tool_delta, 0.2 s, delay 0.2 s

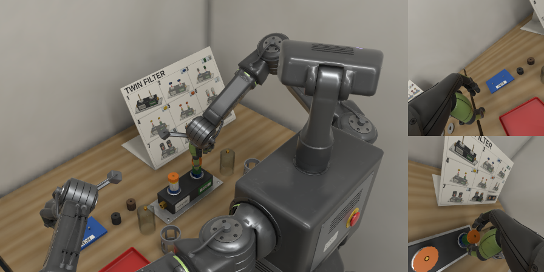R -17 920 1035, 0 100 0, 2 0 100, 40, tips 15 20 125, 23 74 126, 6 74 126, -10 40 66, -21 39 60. L -312 839 696, 0 100 0, 72 0 -69, 35, tips 15 -22 124, 24 -72 125, 7 -72 126, -10 -40 66, -21 -39 60. Base. Camera 1862, 0 62 78, 100 -1 0

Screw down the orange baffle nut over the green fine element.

R500499500500500402501t500499500i500500500m500500500r500500499l500500500 L500500500500500500501t500500500i500500500r500500500l500500499 B500500500
